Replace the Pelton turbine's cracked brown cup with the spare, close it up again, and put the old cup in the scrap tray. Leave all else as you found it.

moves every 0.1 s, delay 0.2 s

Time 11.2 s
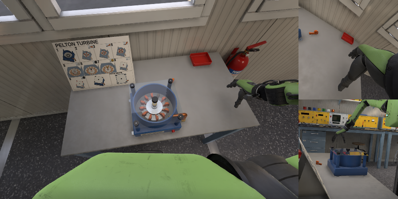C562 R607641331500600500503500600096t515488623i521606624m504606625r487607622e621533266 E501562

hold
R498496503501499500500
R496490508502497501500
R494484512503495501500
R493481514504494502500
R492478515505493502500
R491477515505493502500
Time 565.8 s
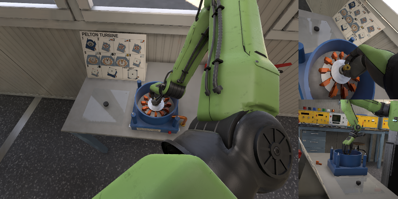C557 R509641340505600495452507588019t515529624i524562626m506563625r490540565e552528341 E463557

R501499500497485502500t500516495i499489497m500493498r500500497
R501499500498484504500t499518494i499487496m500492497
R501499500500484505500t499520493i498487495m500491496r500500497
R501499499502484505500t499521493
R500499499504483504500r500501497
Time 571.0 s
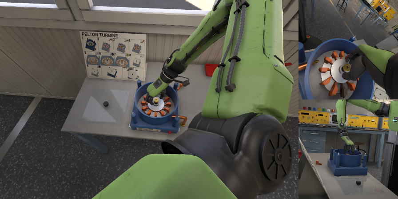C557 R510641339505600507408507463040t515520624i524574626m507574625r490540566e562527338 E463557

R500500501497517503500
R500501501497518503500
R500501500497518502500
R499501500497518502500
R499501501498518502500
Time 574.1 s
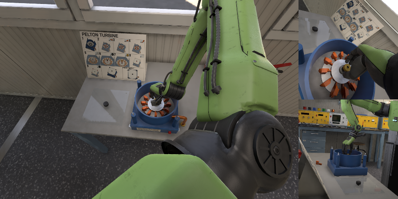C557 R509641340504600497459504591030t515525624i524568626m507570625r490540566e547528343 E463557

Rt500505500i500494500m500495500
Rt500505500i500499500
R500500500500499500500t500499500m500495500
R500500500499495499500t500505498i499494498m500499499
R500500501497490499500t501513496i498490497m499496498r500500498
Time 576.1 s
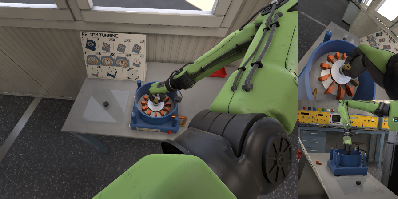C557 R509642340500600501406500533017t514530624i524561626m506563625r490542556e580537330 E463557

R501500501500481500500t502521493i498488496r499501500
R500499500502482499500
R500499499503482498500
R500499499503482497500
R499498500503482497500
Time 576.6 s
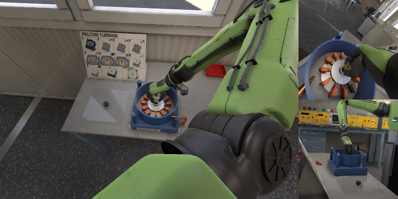C557 R509641339501600501400501496017t515530624i524561626m506563625r489543556e573532334 E463557

R499498500503482497500t501514496i498491497m500495498
R500499500502482497500t501517495i498490497m500494498
R499499500502483497500t501519494i498488496m500493497
R499499500502484497500t501521493i498487495m500492496
R499499499501484498500
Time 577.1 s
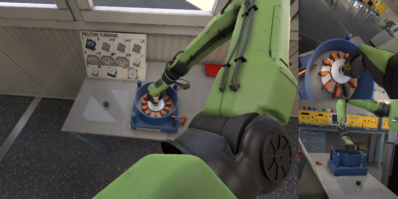C557 R510641339504600507407507464017t515530624i524562626m506563625r489543556e562527338 E463557

R499499500501484498500
R499499500500485498500i497488496
R499499500500486498500
R499499500500486499500
R499499500500487499500
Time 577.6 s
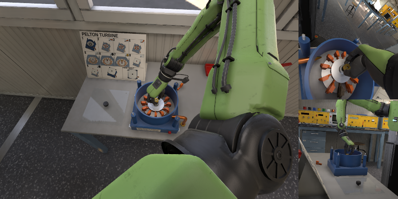C557 R510641339506599509421510439017t514530624i525561626m506563624r489543556e552525340 E463557

R499499500500492499500
hold
hold
Rt501516495i498490497m500494498
Rt500505498i499497499m500498499
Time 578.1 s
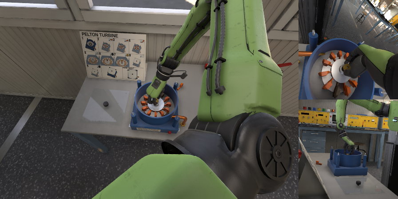C557 R510641339505599510431510428019t514529624i525562626m506563624r489543556e547524341 E463557

Rt500499500i500501500m500501500
Rt500498500i500502500m500502500
Rt500497500i500503500m500503500
Rt500496500i500504500m500504500
R500500500t500492500i499512500m500509501r500498504
Ri499509500m500507501r501497506
Rr501497507
Rr500499506
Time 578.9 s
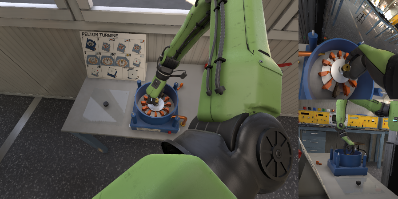C557 R510641340505599510431511428034t514522624i524571626m506571625r489542558e547524341 E463557

Rm500501500r500500504
Rt501500500
R500500500500501500500r500500501
R500500500500505500500
R500499499500510501500
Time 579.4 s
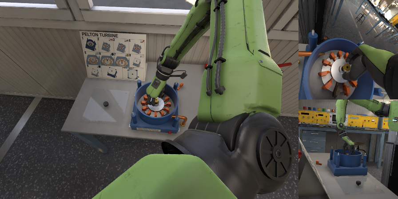C557 R510641340505599510431511428040t515519624i524574626m506574625r490540565e547524341 E463557

R500499499500514501500
R500499500501515501500
R500500501501515502500
R500500500500515502500
R500500500499516502500
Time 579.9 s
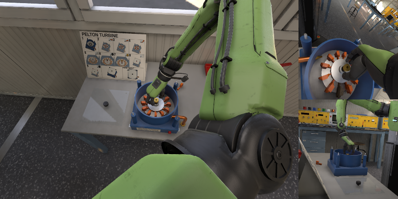C557 R510641340506599510417510444040t515519624i524574626m506574625r490540566e556525339 E463557

R500499500499517502500
R500500500498517502500
R500500500498517503500
R500501500498517503500
R501501501497518503500
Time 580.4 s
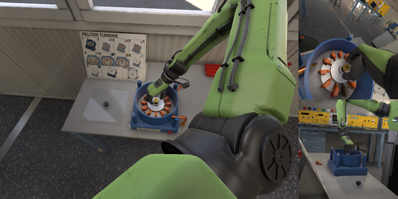C557 R510641339504600506404506471040t515519624i524574626m506574625r490540566e566529336 E463557

R501501500497518502500
R500501500497518502500
R499501500498518502500
R499502500499518501500
R500501500501519500500
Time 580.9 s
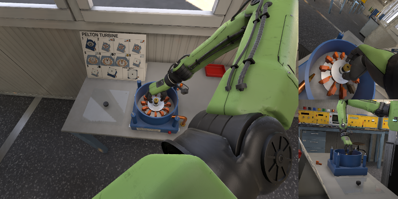C557 R509641339501600500400501504040t515519624i524574626m506574625r490540566e576534332 E463557

R500500500502519499500
R500499499501518500500
R499498500499518500500
R499498500497518501500
R500499501497518500500
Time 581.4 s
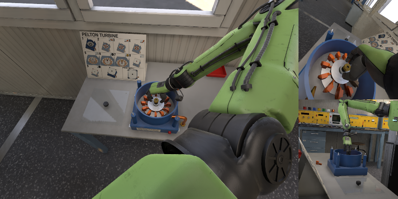C557 R509642340500600500407500537040t515519624i524574626m506574625r490540566e580537329 E463557

R500499500496518499500
R499499500495517497500
R499499500496516496500
R499500501498516495500
R499501500500516495500
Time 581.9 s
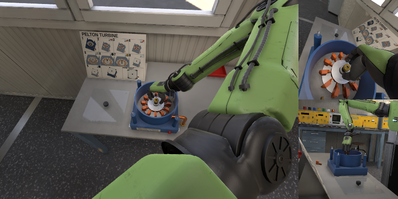C557 R509641340501600493424506565040t515519624i524574626m506574625r490540566e573533334 E463557

R499501500502516496500
R499500499503515498500
R499500499504514499500
R500501499504514500500
R500501499504513501500
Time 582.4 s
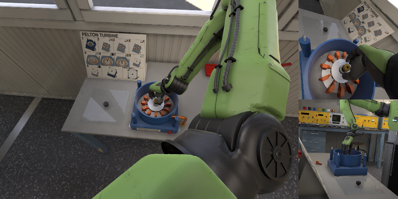C557 R509641340505600493446509584040t515519624i524574626m506574625r490540566e554528341 E463557

hold
R500500500501502501500
hold
R501500500500500500500t500504500i500494500m500495500
Rt500505500
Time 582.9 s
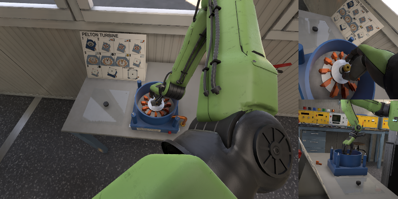C557 R509641340504600497459504591040t515519624i524574626m506574625r490540566e546528343 E463557

Rt500505500i500493500m500495500
Rt500504500i500493500m500495500
Rt500504500i500493500m500495500
Rt500504500i500493500m500495500
Rt500504500i500498499m500495500
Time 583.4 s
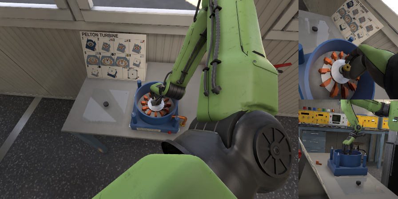C557 R509641340504600497459504591026t515525624i524565626m506567625r490540566e547528343 E463557

Rt500504500m500495500
R500500499500499500500t500503499i499494498m500498499
R500500500498495499500t501510497i498490498m500495497r500500498
R500500500497490499500t501515495i498488497m500493496r500500497
R501500500496487499500
